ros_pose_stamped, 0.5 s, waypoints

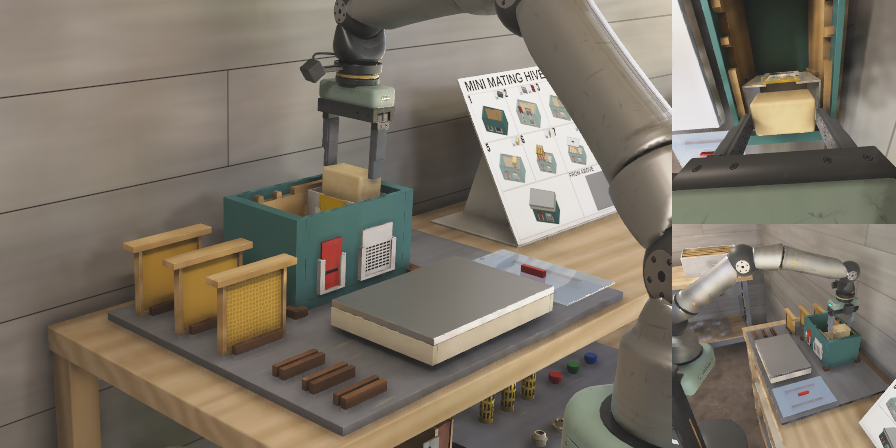R 189 -646 178, 3 1 -100, 50 -87 0, 79. Base. Camera 638 780 554, -27 -91 -30, -96 28 3
pose: {position: {x: 0.1886, y: -0.6465, z: 0.1775}, orientation: {x: -0.966, y: -0.259, z: -0.016, w: 0.003}}
gripper: {position: 0.0795}
base: {forward: 0.0000, left: 0.0000, turn_left: 0.000}

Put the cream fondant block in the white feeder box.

pose: {position: {x: 0.1887, y: -0.6458, z: 0.1204}, orientation: {x: -0.966, y: -0.258, z: -0.015, w: 0.002}}
gripper: {position: 0.0663}
base: {forward: -0.0002, left: -0.0001, turn_left: 0.000}
